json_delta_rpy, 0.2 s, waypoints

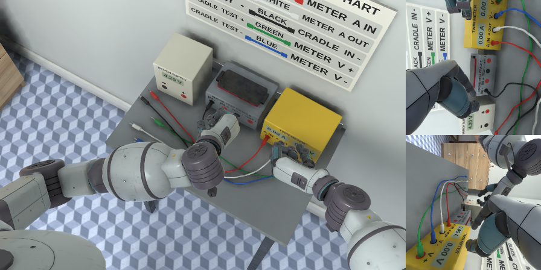R 691 -192 153, 81 31 -50, -33 94 5, 16, tips 21 33 153, 23 83 155, 8 55 93. L 659 42 139, 34 67 -66, -89 45 -1, 0, tips 22 -43 152, 24 -74 154, 8 -54 91. Base. Camera 156 -221 1290, 36 20 -91, 49 -87 0

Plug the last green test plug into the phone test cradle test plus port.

{"right": {"position": {"x": 0.0, "y": 0.1, "z": -0.8}, "grip": 0.14, "thumb": {"thumb_x": 0.2, "thumb_y": 0.3, "thumb_z": 0.0}, "index": {"index_x": -0.9, "index_y": 0.5, "index_z": 0.0}, "middle": {"middle_x": 0.2, "middle_y": -0.5, "middle_z": -0.7}}, "left": {"position": {"x": -8.3, "y": 11.4, "z": -8.6}, "rotation": {"roll": 2.3, "pitch": -1.3, "yaw": 5.0}, "grip": 0.04, "thumb": {"thumb_x": -0.7, "thumb_y": 3.5, "thumb_z": 1.4}, "index": {"index_x": -0.7, "index_y": -3.4, "index_z": 1.3}, "middle": {"middle_x": 0.0, "middle_y": -0.1, "middle_z": 2.0}}, "base": {"forward": 0.1, "left": 0.0, "turn_left": 0.0}}
